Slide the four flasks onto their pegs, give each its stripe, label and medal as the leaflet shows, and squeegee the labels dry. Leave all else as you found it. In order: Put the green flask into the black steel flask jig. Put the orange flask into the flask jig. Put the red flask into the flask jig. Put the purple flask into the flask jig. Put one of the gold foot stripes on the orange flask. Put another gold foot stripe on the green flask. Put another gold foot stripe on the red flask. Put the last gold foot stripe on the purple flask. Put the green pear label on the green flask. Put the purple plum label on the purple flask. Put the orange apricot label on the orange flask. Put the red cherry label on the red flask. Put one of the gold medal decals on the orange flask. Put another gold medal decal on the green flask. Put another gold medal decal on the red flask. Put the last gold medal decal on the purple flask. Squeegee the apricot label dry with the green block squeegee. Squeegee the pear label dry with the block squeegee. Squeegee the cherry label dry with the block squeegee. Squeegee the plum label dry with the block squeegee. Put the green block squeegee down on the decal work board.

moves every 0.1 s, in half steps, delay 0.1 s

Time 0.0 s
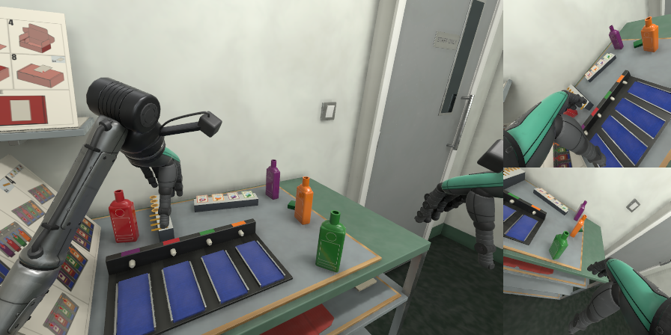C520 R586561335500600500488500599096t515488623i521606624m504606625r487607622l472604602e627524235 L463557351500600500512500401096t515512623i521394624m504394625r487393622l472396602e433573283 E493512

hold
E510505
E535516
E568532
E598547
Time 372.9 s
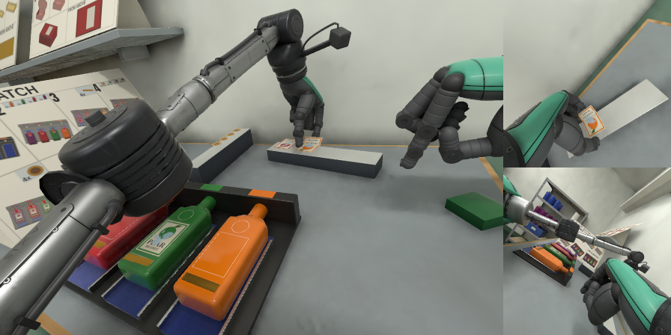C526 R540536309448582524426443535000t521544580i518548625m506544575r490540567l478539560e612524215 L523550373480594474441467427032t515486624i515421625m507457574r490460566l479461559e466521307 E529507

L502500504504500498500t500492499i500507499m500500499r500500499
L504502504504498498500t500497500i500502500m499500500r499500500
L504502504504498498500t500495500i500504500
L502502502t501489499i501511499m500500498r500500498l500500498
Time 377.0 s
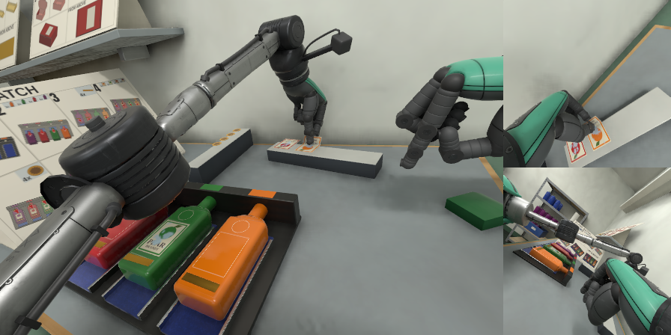C526 R540536309448582524426443535000t521544580i518548625m506544575r490540567l478539560e612524215 L526551377485597482439477424000t515460624i517447625m506456568r490460561l479460555e465522308 E529507

hold
hold
L502498500
hold
hold
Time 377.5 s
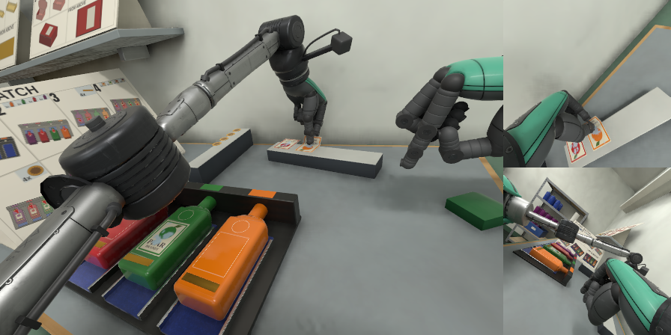C526 R540536309448582524426443535000t521544580i518548625m506544575r490540567l478539560e612524215 L526551377485597482439477424000t515460624i517447625m506456566r490459559l478460554e465522307 E529507

hold
L500496500
L500490498
L498486496
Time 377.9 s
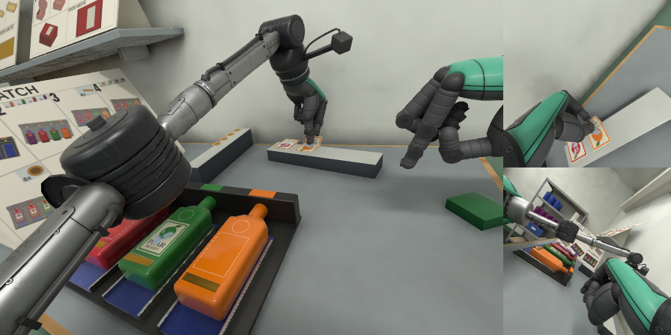C526 R540536309448582524426443535000t521544580i518548625m506544575r490540567l478539560e612524215 L527551377485597482439477424000t515460624i517447625m506456566r490459559l478460554e465522307 E529507

L496486494
L492486492
L491484490
L491482490
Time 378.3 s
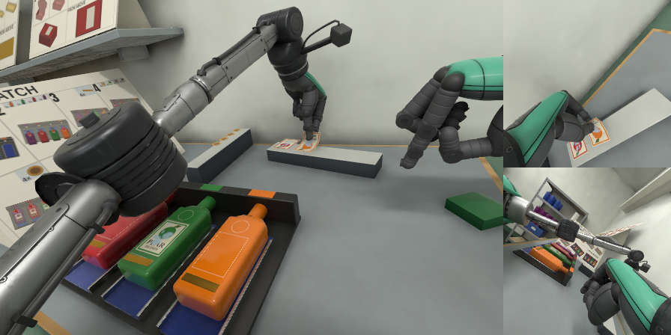C526 R540536309448582524426443535000t521544580i518548625m506544575r490540567l478539560e612524215 L526548376485597482439477424000t515459624i517447625m506456566r490459559l478460554e464521307 E529507

L493482490e488486499
L495482490
L495480490
L493482490
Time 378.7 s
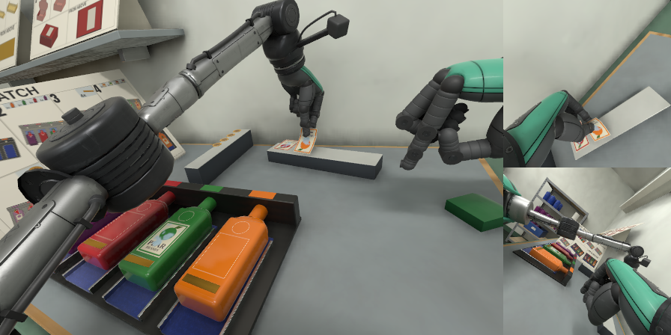C526 R540536310448582524426443535000t521544580i518548625m506544575r490540567l478539560e612524215 L524545374485597482439477424000t515459624i517447625m506456566r490459559l478460554e461519308 E529507

L492482494
L494482496
L498482496
L498484496
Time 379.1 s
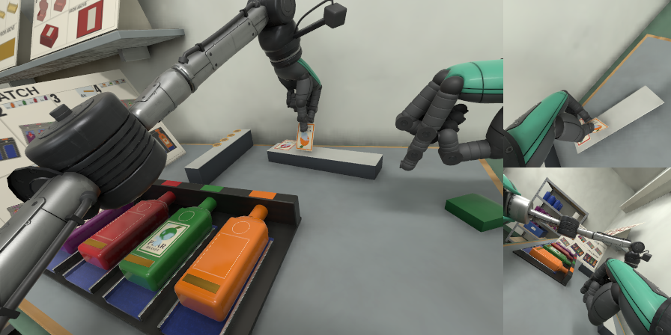C526 R540536310448582524426443535000t521544580i518548625m506544575r490540567l478539560e612524215 L523541373485597482439477424000t515459624i517447625m506456566r490459559l478460554e459518307 E529507

L498488496
hold
hold
hold
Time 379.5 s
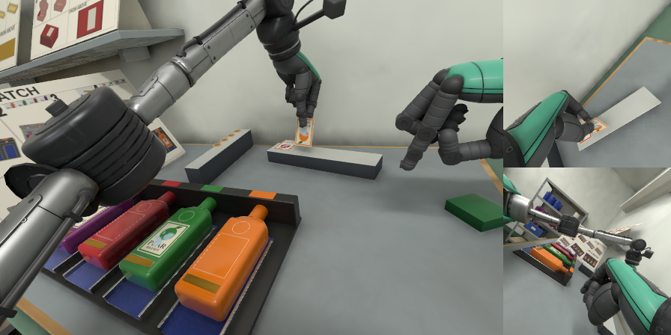C526 R540536310448582524426443535000t521544580i518548625m506544575r490540567l478539560e612524215 L523539372485597482439477424000t515459624i517447625m506456566r490459559l478460554e460517307 E529507

L498496494500506502500
L496490490502514502500
L495486486504520502500
L493486484504524502500
